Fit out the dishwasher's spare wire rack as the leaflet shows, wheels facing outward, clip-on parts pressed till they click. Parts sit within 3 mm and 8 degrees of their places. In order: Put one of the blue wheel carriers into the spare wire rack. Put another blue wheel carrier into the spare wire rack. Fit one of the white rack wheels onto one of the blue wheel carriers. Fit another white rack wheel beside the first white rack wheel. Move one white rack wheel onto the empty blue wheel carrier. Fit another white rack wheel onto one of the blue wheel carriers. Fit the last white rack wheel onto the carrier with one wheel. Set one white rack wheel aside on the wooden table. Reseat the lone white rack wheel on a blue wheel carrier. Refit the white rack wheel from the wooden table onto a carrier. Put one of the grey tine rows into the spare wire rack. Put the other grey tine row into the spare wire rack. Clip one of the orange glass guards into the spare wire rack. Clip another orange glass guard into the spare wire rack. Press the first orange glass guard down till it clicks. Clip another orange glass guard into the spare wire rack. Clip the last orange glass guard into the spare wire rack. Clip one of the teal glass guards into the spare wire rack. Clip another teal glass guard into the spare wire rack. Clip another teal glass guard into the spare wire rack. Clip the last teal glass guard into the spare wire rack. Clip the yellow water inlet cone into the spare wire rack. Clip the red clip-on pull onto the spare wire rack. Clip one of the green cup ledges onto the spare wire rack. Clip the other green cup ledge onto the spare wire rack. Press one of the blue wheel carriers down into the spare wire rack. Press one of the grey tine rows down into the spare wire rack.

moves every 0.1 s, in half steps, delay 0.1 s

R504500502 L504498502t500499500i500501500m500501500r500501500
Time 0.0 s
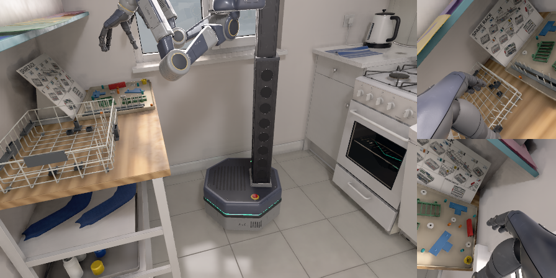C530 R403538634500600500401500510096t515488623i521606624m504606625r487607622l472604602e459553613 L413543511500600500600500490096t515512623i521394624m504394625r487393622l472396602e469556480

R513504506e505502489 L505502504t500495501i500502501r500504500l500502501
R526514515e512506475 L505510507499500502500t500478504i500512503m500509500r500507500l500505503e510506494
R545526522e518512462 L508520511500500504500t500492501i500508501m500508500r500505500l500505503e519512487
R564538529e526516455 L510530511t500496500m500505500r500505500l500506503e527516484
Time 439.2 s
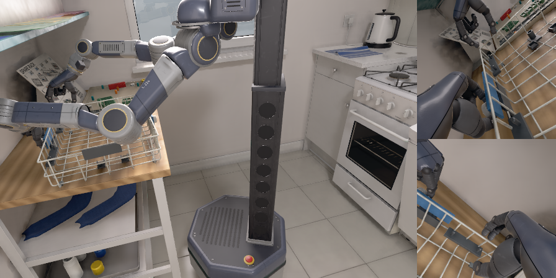C530 R352589487487599495408486464046t515516625i524577626m507577626r490540566l478539559e458546489 L351605439484596522534526410012t515472624i515435625m507455563r490457556l478458551e441572396

L504498502503500493500
L504498502
L505498503501500498500
hold
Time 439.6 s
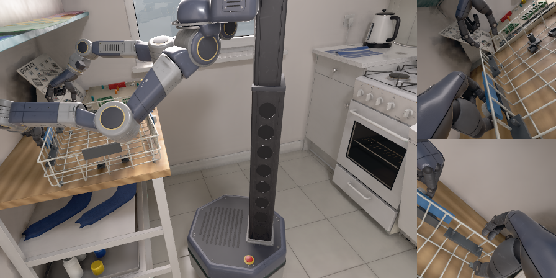C530 R352590487487599495408486464046t515516625i524577626m507577626r490540566l478539559e458546489 L352605440488596524535526410012t514472624i515435625m507455563r490457556l478458551e440570397

hold
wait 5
Lt501494499i501506499
Lt500501500i500501500
Lt500502500i500499500
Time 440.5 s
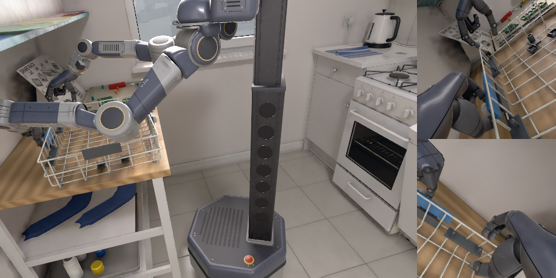C530 R352589487487599495408486464046t515516625i524577626m507577626r490540566l478539559e458546489 L352605440489597524535526410013t514472624i515434625m507455563r490457556l478458551e440570397

Lt500503500i500497500
Lt500503500i500496500
Lt500506500i500493500m500501503r500501502l500501501
L504498502i500493500m500501506r500501504l500500503
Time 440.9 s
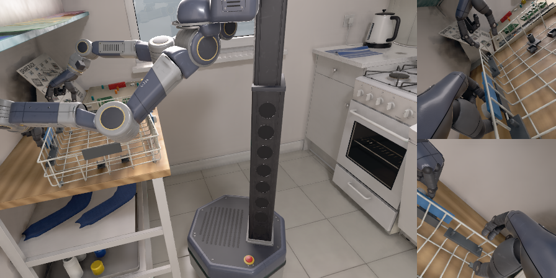C530 R352590487487599495408486464046t515516625i524577626m507577626r490540566l478539559e458546489 L352605440489597524535526410018t514476624i515431625m507455563r490457556l478458551e440570397

Lt501504500i501493500r500501503l500501504
Lm500500506r500501506
Lm499500505l501503504
Lm499501505r500501505l501502503
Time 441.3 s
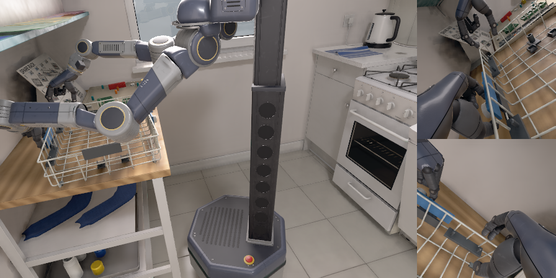C530 R352590487487599495408486464046t515516625i524577626m507577626r490540566l478539559e458546489 L352605440489597524535526410026t515480624i515424625m507456570r490459562l478459555e440571397

Lr500500502l501501503
L501494503i499500500r500500502
L499486502
L499484502i500501500l500500501
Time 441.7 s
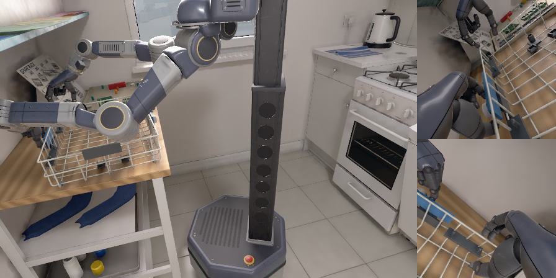C530 R352589487487599495408486464046t515516625i524577626m507577626r490540566l478539559e458546489 L352604440489597524535526410026t515481624i515423625m506457574r490460566l479461559e440570397

Li500502500
hold
L502498501i500502500
hold
L504490502499500502500
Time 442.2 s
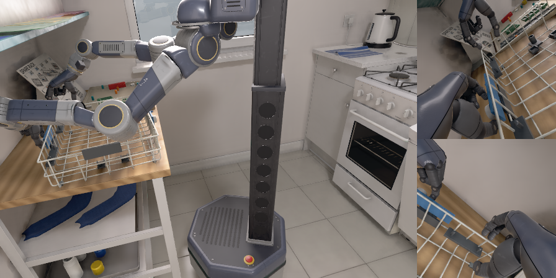C530 R352589487487599495408486464046t515516625i524577626m507577626r490540566l478539559e458546489 L351603440489597524535526410025t515481624i515425625m506457574r490460566l479461560e439569397

L504476502497500507500
L506462496495498511500
L510452489494498513500e511494477
R505498494 L517460475497500512500e517494473
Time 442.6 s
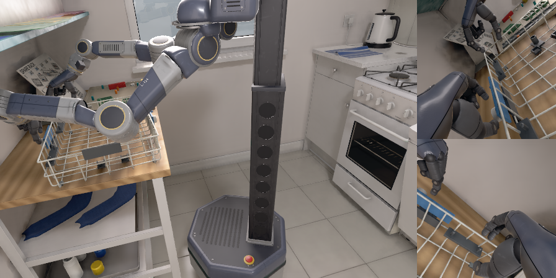C530 R352590487487599495408486464046t515516625i524577626m507577626r490540566l478539559e458546489 L352597439483596521534526410025t515481624i515425625m506457574r490460566l479461560e440569395

R504500482499500502500 L526480455
R505502467498500504500m500501500 L533494440
R506504452497500505500 L534498439
R505502443497500507500i500501500 L531496440
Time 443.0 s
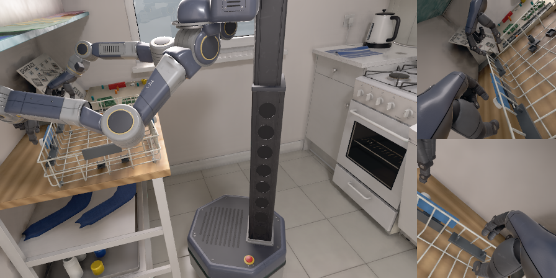C530 R353590482485599494408484465046t515516625i524577626m507578626r490540566l478539559e460546488 L357593428479596520533526409025t515481624i515425625m506457574r490460566l479461560e446570389

R505502443498500508500 L531494440
R505504443499500506500t500499500m500501500e511502490 L531494440
R504506440497500505500i500501500 L530496441
R505504438497500507500 L526496446
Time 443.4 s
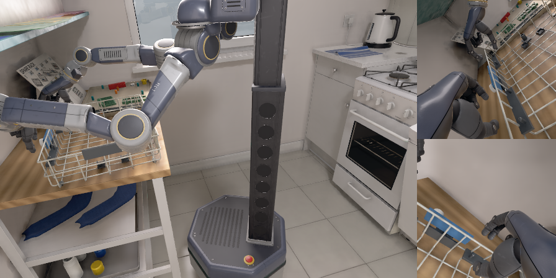C530 R353591468481598493409480465048t515515625i524578626m507578626r490540566l478539559e463548485 L363593415479596520533526409025t515481624i515425625m506457574r490460566l479461560e452571384

R508504442497500507500 L521496457
R508502442497500507500t500499500i500501500m500501500 L515496474e506490487
R507500444498500508500 L507498490
R507500444497500505500t500499500i500501500
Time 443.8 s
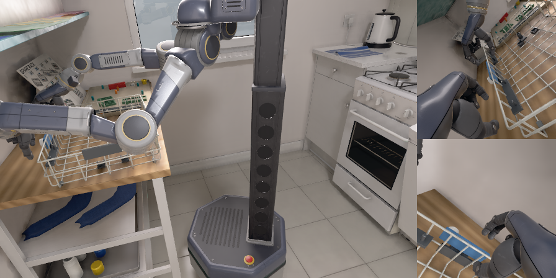C530 R353592455476597491410474465049t515515625i524579626m507579626r490540566l478539559e465550483 L367592406480596520533526409025t515481624i515425625m506457574r490460566l479461560e455570381

R505502443497500505500
R505502449497500507500
R506502461497500505500
R505500476
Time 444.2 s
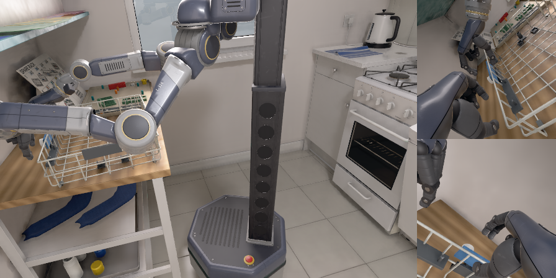C530 R354593443472595489411470466050t515514625i524580626m507580626r490540566l478539559e465551484 L366592406480596520533526409025t515481624i515425625m506457574r490460566l479461560e455570381

hold
hold
hold
hold
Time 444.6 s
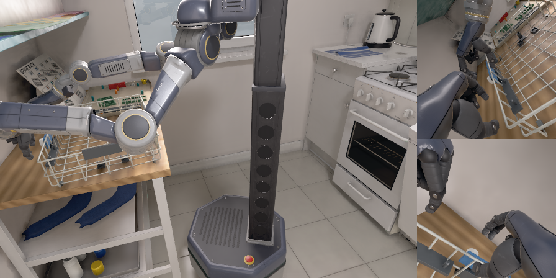C530 R354593440471595489411469466050t515514625i524580626m507580626r490540566l478539559e464551484 L366592406480596520533526409025t515481624i515425625m506457574r490460566l479461560e455570381

hold
R505498503
hold
R505496503
R505496504
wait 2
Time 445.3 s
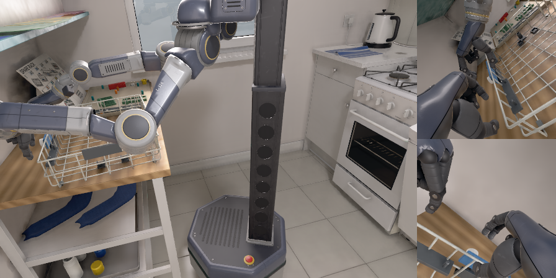C530 R354593440471595489411469466050t515514625i524580626m507580626r490540566l478539559e465551484 L366592406480596520533526409025t515481624i515425625m506457574r490460566l479461560e455570381

R505508503
R503520504
R502528505
R500530504
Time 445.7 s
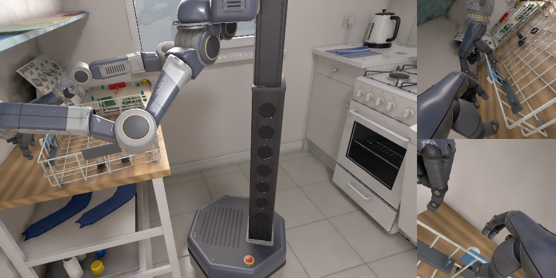C530 R354595440471595489411469466050t515514625i524580626m507580626r490540566l478539559e464552485 L366592406480596520533526409025t515481624i515425625m506457574r490460566l479461560e455570381

R500530500
R502528501
R502522501
R502514501
